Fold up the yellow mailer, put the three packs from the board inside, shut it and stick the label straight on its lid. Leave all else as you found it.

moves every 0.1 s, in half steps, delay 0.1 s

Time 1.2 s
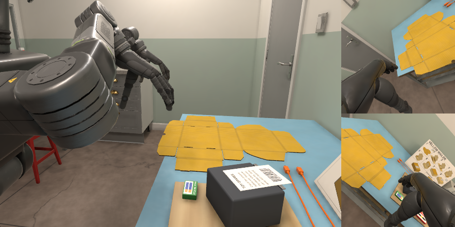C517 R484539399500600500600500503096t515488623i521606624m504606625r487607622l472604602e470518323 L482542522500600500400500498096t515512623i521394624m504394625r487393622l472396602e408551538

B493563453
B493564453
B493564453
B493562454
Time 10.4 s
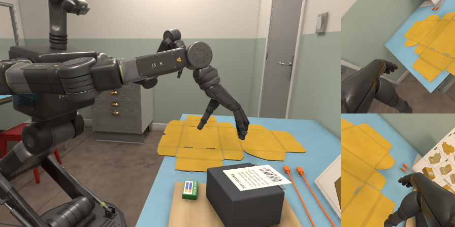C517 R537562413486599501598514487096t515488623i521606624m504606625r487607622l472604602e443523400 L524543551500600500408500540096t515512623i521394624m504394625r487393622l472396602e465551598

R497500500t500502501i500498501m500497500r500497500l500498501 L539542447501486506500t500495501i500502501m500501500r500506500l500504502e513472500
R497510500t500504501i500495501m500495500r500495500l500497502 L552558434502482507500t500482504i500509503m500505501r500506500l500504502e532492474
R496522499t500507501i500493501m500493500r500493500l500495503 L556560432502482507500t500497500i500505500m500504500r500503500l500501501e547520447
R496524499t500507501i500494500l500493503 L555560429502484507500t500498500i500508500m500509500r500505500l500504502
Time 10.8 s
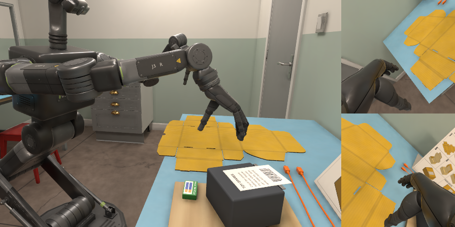C517 R537564413486599501598514487096t515491624i521601625m504602625r488602622l472602604e443524400 L532551541495600501405495532087t515501626i521402627m504398626r488399622l472400604e468549596

R496526499t500508500i500493500m500493500r500494500l501492504 L554560428502484507500t500499498i500504498m500511499r500508500l500506503
R497526500t500511500i500490500m500489500r500490500l501493503 L553560429502482507500t500492499i500504498m500511500r500511500l501507503
R497526500t500504500i500497500m500498500r500493500l500497501 L553558432502482507500t500490499i500507499m500505500r500506500l501507503
R496536499t500517500i500490500m500495500r500493500l500496502 L551560438501484506500t500495500i500505500m500505500r500505500l500508502
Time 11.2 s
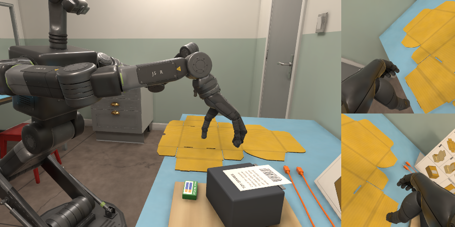C517 R537568413486599501598514487077t515501625i521592625m504594625r488594622l473594608e443527399 L541562529490599502403490522075t515498624i521408625m504409625r488408622l472405607e478554582

R494546498t500503500i500496500m500496500r500497500 L543564445502486504500t500496500i500505500m500505500r500505500l500506501
R493556500t500502500i500496500r500495500l500497500 L525572466t500491500i500504500m500503500
R492558501t500498500i500499500m500495500 L506576485500496500500t501481499i500509500m500504500
R493548502t500511499i500494500m500498500 L496564499t500497500i500502500m500502500
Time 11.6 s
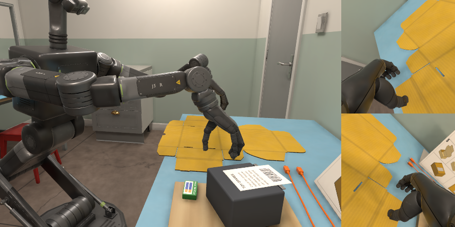C517 R537579413486599501598515487063t515509625i521585625m504588625r488587622l473588609e442532398 L550578518486599502402486513057t515487624i521416625m504415625r488415622l472413609e482559571

R492532501t501525496i500488499m500495499r500499500e498514496 L492544501t500507500i500498500m500501500
R484516501t500501500i500499500m500498500e492504487 L486518502
R476504499t500489501i500505500 L477506500m500499500
R463498500 L466502502502502501500
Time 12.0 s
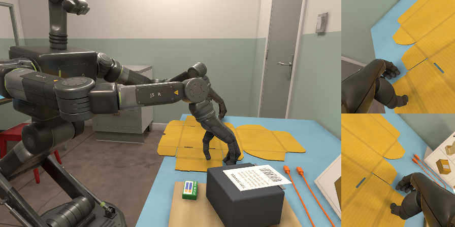C517 R535585413486599501598514487046t515520624i521579625m504584625r488585622l473587609e441535396 L549585519487599501402487513059t515490624i521415625m504416625r488415622l472413609e479564573

R450498503502502501500i500504500 L460502503502504501500
R444498505502504501500 L458502503
R442498504500504500500 L456502505500504503500i500503500
R444498505 L454500505i500504500m500501500
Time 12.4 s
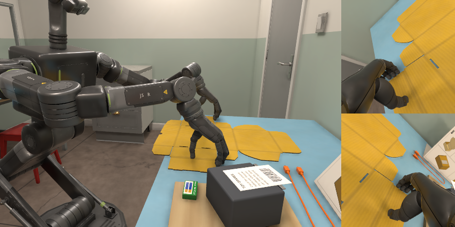C517 R526585414486599502598514486060t515510625i521586625m504585625r488585622l473587609e435536388 L542585519488599502402488514062t515491624i521413625m504415625r488415622l472413609e476565577

R448500506502502501500i500499500 L451500506
R456500505 L456500505
R469500502 L466500505i500502500m500502500
R483500500i500499500 L480500503
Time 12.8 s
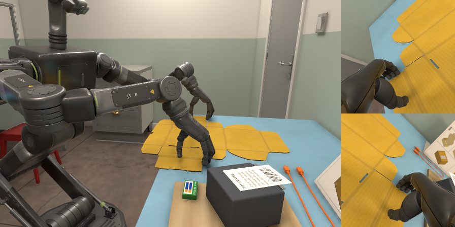C517 R517585415487599502598513484060t515510625i521585625m504584625r488585622l473587609e429538381 L534585521487599502402487515060t515491624i521416625m504415625r488415622l472413609e473565581

hold
Ri500499500
hold
Ri500498500
R503480500 L497478500
R510442500e513466510 L501440498
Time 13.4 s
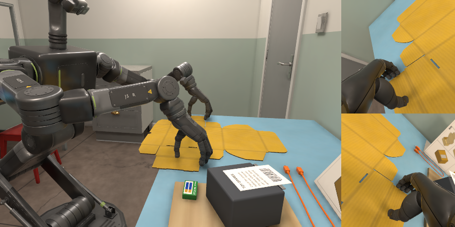C517 R516585415486599502598514484060t515510625i521585625m504584625r488585622l473587609e428538379 L533585521487599502402487515060t515491624i521416625m504416625r488415622l472413609e472565583

R501424516499500494500e508458503 L502426491500508500500i500500501m500499500
R469444545497500488500i500501500 L495450484498522499500i500499500
R443474570496500482500t500498500i500503500m500502500r500502500l500500501 L488482476497534498500i500499500
R432486581497500480500 L485494474498538496500
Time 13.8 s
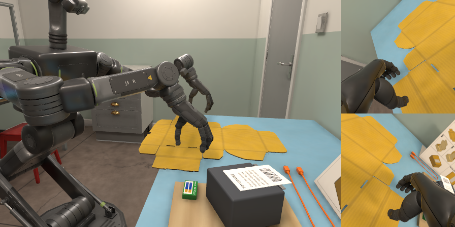C517 R516575417488599502598512484059t515510625i521583625m504584625r488585622l473587609e428532379 L533576520487599502403486519059t515491624i521417626m504416625r488415622l472413609e476561580

R428492583498500479500l500501500 L485498474498540496500i500499500
R427494585498500479500 L484500471495540496500
R426492582497500478500t500497500i500502500m500503500r500502500l500503499e505504506 L486500472495540496500t500502500i500497500m500498500r500498500l500498500
R427490581497500478500e515502514 L485500474495540496500i500498500
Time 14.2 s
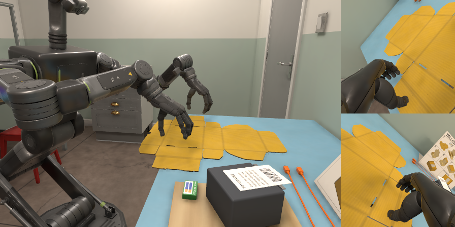C517 R502573435505600499599495484063t515508625i521586625m504586625r488587622l473588609e426534377 L530575514490599504412489547060t515491624i521416625m504416625r488415622l472413609e475562581

R430492580496498479500i500502500m500502500e524504525 L485500474497540498500
R430496585497498480500e534512538 L483502472497540498500
R438508573496500475500e533518542 L484500471495540496500
R449530552495500469500 L483500472495540496500
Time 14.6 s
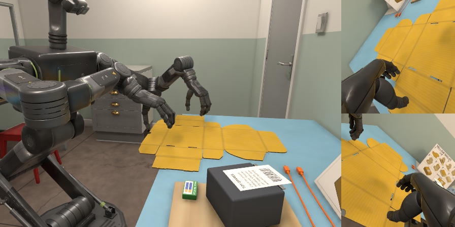C517 R491572450518598497597482485068t515506625i521588625m504588625r488589622l473591609e430535381 L528575510492600504426492567064t515492624i521414625m504414625r488413622l472411609e475563580

R463544533495500464500 L486498472498540496500
R468550523494500461500 L484500471498540496500
R474548521494500461500e512548531 L483500472497540498500t500503500i500498500m500498500r500498500l500499500
R481546518494500461500e511544533 L484500475497538498500
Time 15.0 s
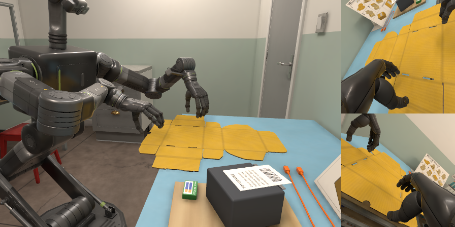C517 R482579460543590493589457486068t515505625i521588625m504588625r488589622l473591609e434543388 L525576503496600503451495587064t515492624i521414625m504414625r488413622l472411609e476564578

R496536512495500466500e506532525 L485498474495540496500t500502500i500498500m500498500l500498500
R516518502497500480500e503514510 L484498471495540496500
R532502494497500490500e501498498 L485508474497536498500
R540498493499500494500e501492496 L488522479498528499500
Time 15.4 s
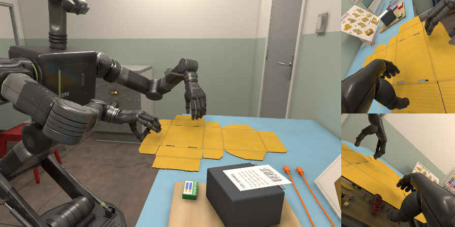C517 R482586463561579490578438487068t515505625i521588625m504588625r488589622l473591609e435550392 L522576498499600501476499597068t515495624i521412626m504412625r488411622l472409609e478565574

R532496494 L493536490498518499500
L495546496
L497546500
L498538499
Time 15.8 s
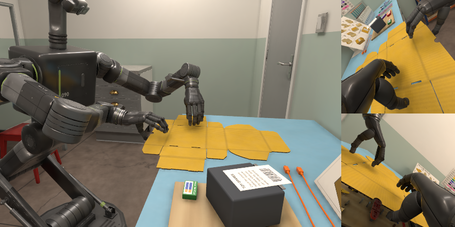C517 R488585462563577490576436488069t515505625i521588625m504588625r488589622l473591609e435549392 L521583496500600500490500599068t515495624i521412626m504412625r488411622l472410609e477568573

L498524499
Rt500501499
hold
hold
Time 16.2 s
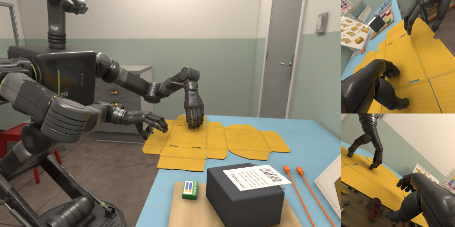C517 R487585462563577490576436488069t515505625i521588625m504588625r488589622l473591609e435548392 L521586495501600499490501599068t515496624i521412625m504412625r488411622l472410609e476569573

Lt500499501i500498500m500498501
Rt500499501
hold
R503498500 Lt500499500m499498501
R506498499
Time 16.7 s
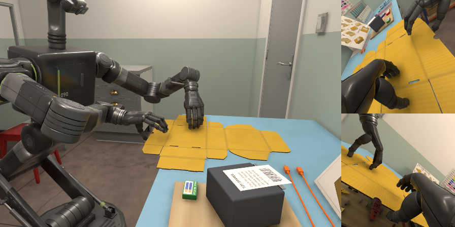C517 R487585462563577490576436488069t515505625i521588625m504588625r488589622l473591609e435549392 L521586495500600500490500599068t515495625i521412625m504412625r488411622l472410609e476569573

Lt500498500
Li500497500m499497501
Rt500501500
hold
R501496498t500502499
R501474498 Lt499498501
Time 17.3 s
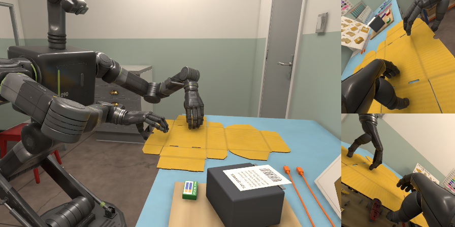C517 R488585462563577490576436488069t515504625i521588625m504588625r488589622l473591609e435549392 L521586496501600499490501599068t515495624i521412625m504412625r488411622l472410609e476569573

R504452498 Lm499497502
R511438496500500503500e504460491
R522438494501500506500e504454491 Lm499496502
R536442492501500508500t499504501e503454490 Lt500497500i500501500m500499501
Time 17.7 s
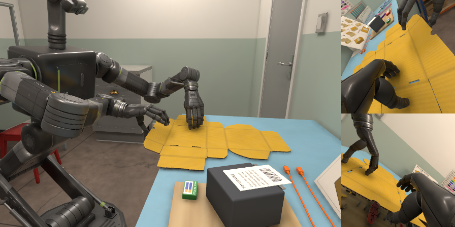C517 R489577461562578490577437488070t516503624i521588625m504588625r488589622l473591609e436545391 L521585495501600499490501599069t515496625i521410625m504413625r488411622l472410609e476569573

R547454490502500514500e502460491 Lt500491500i500505500m500501500
R557468490504500521500t499506501e502464494 Lt500484499i500509500m500504500
R566480489505500526500t499508500e504468498 L497524500t500484499i500509500
R567492490506500529500t500510500 Lt500487499i500507500m500503500
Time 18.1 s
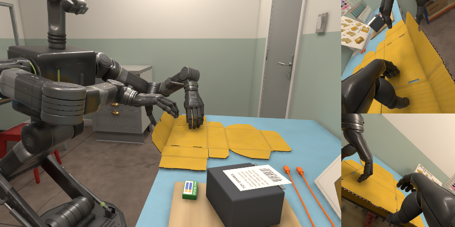C517 R498569460553584491583446486073t514500624i521588625m504588625r488589622l473591609e436537389 L521586495501600499489501599066t515494625i521413625m504413625r488411622l472410609e476569573

R566504492506500529500t501511501 Lt500491500i500503500m500501500
R563516492505500524500t502510501 Lt500495500i500501500m500499500
R560530493502500517500t503510501 Lt500497500i500500501
R554544491502500514500e510510517 Lt500499500i500499500
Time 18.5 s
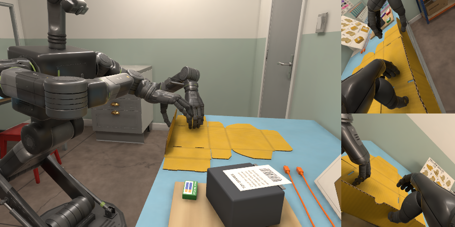C517 R510570458537593494592463485068t513506624i521588625m504588625r488589622l473591609e438533391 L521586496501600500489500599062t515492624i521415625m503414625r488411622l472410609e476569573

R542544491501500508500t503506500
R511518496t503503500 Lt500500501i501498500m500499500
R480486500499500494500t503501500 Lt500501500
R459472505498500486500
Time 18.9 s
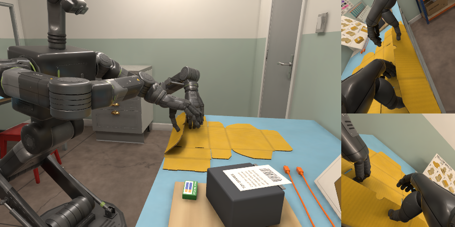C517 R515575457531595495594468485063t515511624i521588625m504588625r488589622l473591609e439534393 L521586495501600500489500599063t515492624i521415625m504413625r488411622l472410609e476569573

R447470508498500483500t502499500 Lt500501500i500497500
R442482511498500486500t502499500e493496490
R443498510t500501500i500497500m500497500r500497500l500497501e495500494 Lm500498501
R447516508501500506500t499501500i500495500m500495500r500495500l500494500e496504495 Lt500501501
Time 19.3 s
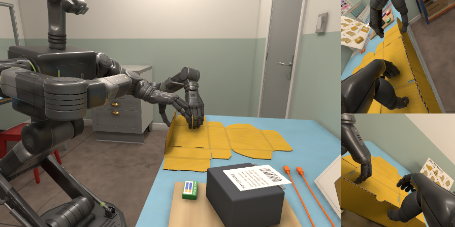C517 R506570459540591494590459485065t516509624i521588625m504588625r488589622l473591609e437534390 L521586495500600499490501599063t515492624i521415625m503413625r488411622l472410609e476569573

R450532507503500520500t499500500i500493500m500493500r500493500l500492500
R454540505503500530500l500496500
R458538506503500530500i500495500m500495500r500495500l500496500
R472526504503500520500t499501500i500499500m499500500r500495500
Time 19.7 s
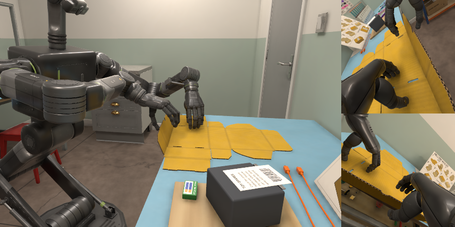C517 R497575460530595495594469485058t516509624i521581625m504582625r488582622l473583609e437535390 L521586495501600500490500599064t515493624i521414625m504414625r488411622l472410609e476569573

Rt500512500i500495500m500498500
Rt500502500i500498500m500498500
Rt500505500i500498500m500497500
Rt500511498i500493499m500496499
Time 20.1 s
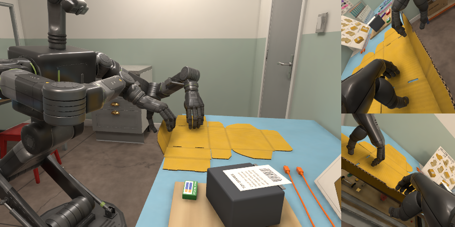C517 R493579461522597496596478485048t515515624i521577625m504579625r488577622l473580609e437537390 L521586495501600500490500599064t515492625i521414625m504414625r488411622l472410609e476569573

R505498496500498500500t500505500i500495500m500496500r500495500l500496500 L497502500
R513498492500496500500t500504500i500496500m500495500 L499464502
R520498487500494500500t500502501i500497501m500496501r500495500l500496500 L498432509498498503500
R520496487500492500500i500496500m500495500r500495500l500496500 L499414522497490508500t500502500
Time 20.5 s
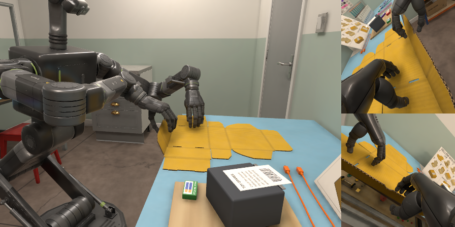C517 R495579460522598497597478486037t515521624i521572625m504574625r488573622l473577609e436537389 L521584496499600500490500599066t515493625i521412625m503412625r488411622l472410609e477568573

R513496490t500504500i500495500m500495500r500495500l500495500 L499426539495484514500t500504500i500497501m500498500r500498500l500497499
Rt500504500i500494500m500495500r500495500l500495500 L505440554492476521500i500497500
Rt500505500i500495500m500495500r500495500l500495500 L508452563491472526500
Rt500504500i500494500m500495500r500495500l500495500 L509456569492470527500r500499500
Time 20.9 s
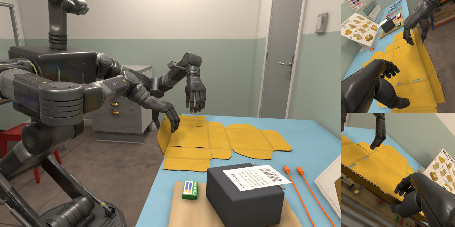C517 R498578459522598497597478489027t515525624i521566626m504568625r488567622l473571609e435536387 L522569502491600496480502598072t515496625i521410626m504410626r488410622l472408608e478562576

R490502500t500504500i500494500m500495500r500495500l500495500 L507456570491472526500t500503500i500498500m501497500r500497500l500498499
R479500502t500505500i500494500m500495500r500495500l500495500e498496499 L505456566491472526500
R470500503t500505500i500494500m500495500r500495500l500495500e498496499 L507458568491470526500
R469498505501502498500t499505500i500494500m500495500r500495500l500495500 L507460568492470527500i500499500m500499500
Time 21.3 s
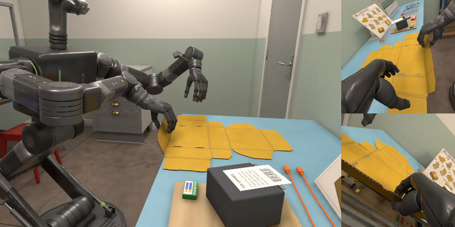C517 R496579459522598497597478489015t516531625i521559626m504561625r488561622l472564609e435536387 L523561516475596486460503592077t515499625i521408625m504408626r487407622l473408608e476558583

R470504503499504494500t499505500m500495500r500495500l500495500 L510470557491474528500t500501500i500498500m500498500r500498500l499496498
R476510502498502486500t500505500i500499499m500494500r500495500l500495500 L517486535491480533500i500498500
R482514501497500480500t500505500i500501499m500494500r500495500l500494500 L521502516489484534500
R484516501498500479500t500502499i500497499m500499499r500495500l500494500 L524510505489484534500
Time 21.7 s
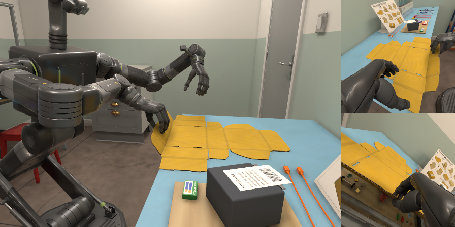C517 R491580460528596496595472488003t515537625i521555626m504555626r488554622l472557609e434537387 L526555527458587473443498582080t515501625i521406625m504406626r487405622l473408608e474555587

R484520501498500479500t502516493i499489496m500496497r500497499l500494500 L524512505489484534500
R484524501498500479500t504530486i499482493m501492496r501495498 L525510506489484534500
R486526499497500480500t505537480i498478490m501489495r501493497e498524506 L525508506489486534500
R484530501497500480500t505535481m501489494e498524506 L525510506491486536500
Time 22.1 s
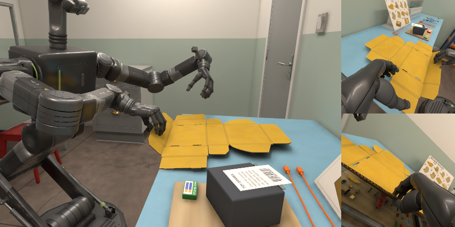C517 R490582460543590495589456489000t516539623i525553625m504554625r488553622l472550609e433542387 L531557528442572461436489576080t515501625i521406625m504405626r487405622l473408608e477555583

R487526500498500486500 L524510505489486534500t500502500i500498500m500498500r500498500l500495498
R494518498r501493497 L524510505489484534500
Ri497479489 L522510504489484534500i500498500r500498500
L521510506491484536500
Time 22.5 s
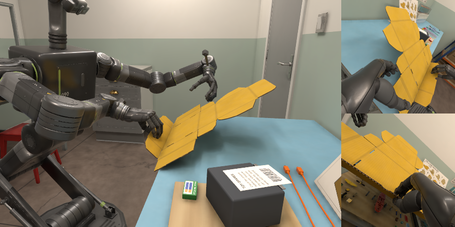C517 R488585460551586493585448490000t515540623i522552625m504553624r487551622l472550609e433545387 L535559529431553450433478571084t515503625i521404625m504404626r487403622l473403606e480555579

L521510506489484534500
Rm500492496 L521512506489486534500
L521512506489486534500
L521510506489484534500
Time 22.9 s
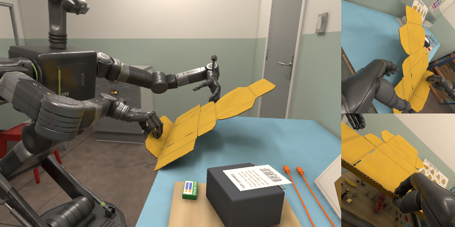C517 R488585461551586493585448490000t515540623i522552625m504553624r487551622l472550609e433545387 L540560530426530440432466566085t515503625i521403625m504404626r487403622l473403606e483554574

L518510506489484534500t500502500i500498500m500498500r500498500l500498499
L518510506489484534500
L518510503491486533500
L516512502491486533500m500499500
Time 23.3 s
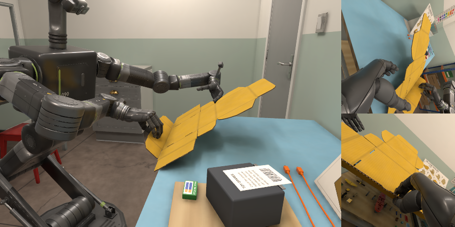C517 R488585461551586494585448490000t515540623i522552625m503553624r487551622l472550609e433545387 L544562531429508430435455561088t515505625i521401625m504402626r487401622l473402605e485553570

L510520480492488527500
L498532446
L489530437
L491516461
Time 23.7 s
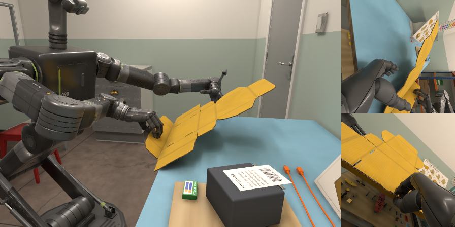C517 R488585461551586494585448490000t515540623i522552625m503553624r487551622l472550609e433545387 L546567524433494426439448559089t515505625i521401625m504401626r487401622l473402605e486555567

Rr502493497 L496502489
hold
hold
hold
hold
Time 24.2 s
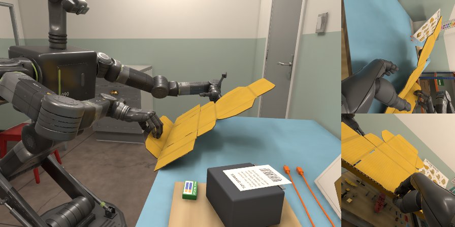C517 R488585460551586494585448490000t515540623i522552625m503553624r488551622l472550609e433545387 L546568522433495426438448559089t515505625i521401625m504401626r487401622l473402605e484559566

L497496498
L497494498
hold
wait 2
L501496471
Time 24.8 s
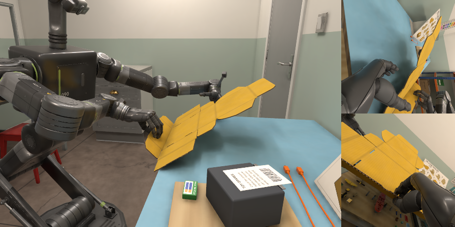C517 R488585460551586494585448490000t515540623i522552625m503553624r488551622l472550609e433545387 L546568522433495426438448559089t515505625i521401625m504401626r487401622l473402605e484559566

L505496444
R500504497 L507496428
L507496428
L508496426
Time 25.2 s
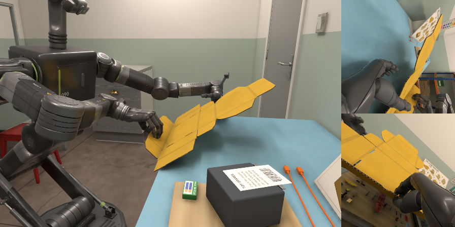C517 R488585460551586494585448490000t515540623i522552625m503553624r488551622l472550609e433545387 L547568511433495426438448559089t515505625i521401625m504401626r487401622l473402605e485560563

R500502497 L508496426
R504494498502502511500t504534482i498478489m501493497r501493496 L509496427e513492465
R507488498503500520500t503526488i498483493m501494498r500495497 L510494433
R508490499502500517500t501509497i500494498m500498499r500498499 L507494458
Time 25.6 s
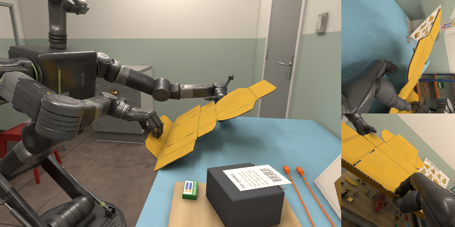C517 R488584461548588494587452489000t515540623i521552625m503553624r488551621l472550609e433545388 L549568497433495426439448559089t515505625i521401625m504401626r487401622l473402605e487560555

R507498498t501500500i502501500m500501500r500501500l500501500 L500496483
R507502498500498500500t501499500i501502500m500502500l500502500
R507504500t500499500i500503500m500503500r500503500l500503500
R507504500500496497500t500499500i500502500m500503500r500503500l500503500
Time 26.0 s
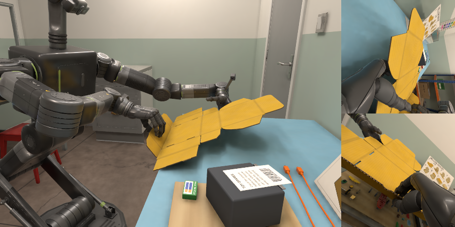C517 R490584461544590495589456490002t515537624i521554626m503554625r488552621l472552609e433543387 L550567493433495426438448559089t515505625i521401625m504401626r487401622l473402605e488559552

R506504502501496496500t500495500i501507500m500506500r500508500l500505500 L497496498
R507504500501494496500t500488500i500512500m500511501r501509500l500516500
R509506502501494496500t501483500i500516500m500514501r500512500l500519500
R512506504501492496500t500483500i499517500m500515500r500514501l501521500
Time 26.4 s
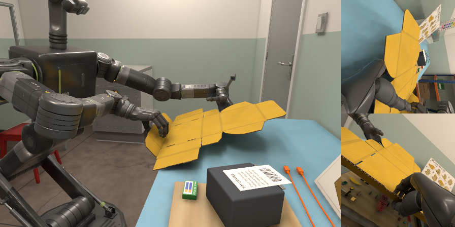C517 R491585461546589497589454493020t515528624i522564626m503564625r488561621l472563610e433544387 L550567493433495426438448559089t515505625i521401625m504401626r487401622l473402605e488559552

R512508507500492493500t500483500i500517500m501516500r500517501l500516500
R514508505500492493500t500483500i500517500m501518500r500520500l501515500 Li501501501
R515510504500490493500t500483500i500517500m500519500r500517501l500517497
R516508502500490493500t500484500i500516500m500519500r499520500l500516494e496500495 Li500501500
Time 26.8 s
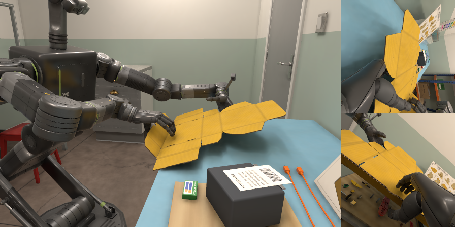C517 R495587462550587499587450498065t515506624i521587626m504585625r488584622l472588610e432545386 L550567493433495426438448559089t515505625i521401626m504401626r487401622l473402605e488559552

R513508502500492493500t500484499i500516499m500518500r500519499l500512495e498500496
R512506501502494494500t500489498r500514499
R510506500501494498500t500493498l499507496
R507504500502496507500t500496499
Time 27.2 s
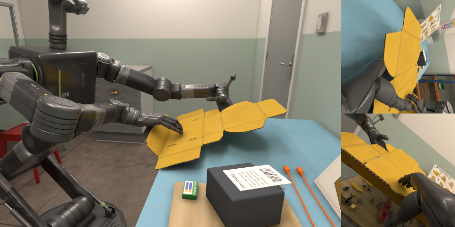C517 R498589463553585503585447503096t515488623i521605624m504606626r488606622l472602604e431545385 L550567493433495426438448559089t515505625i521401625m504401626r487401622l473402605e488559552

R506502499502500517500l500502499
R504500498504500525500
R503502500502500527500t501501500
R504504498503500530500m500499500e509468504
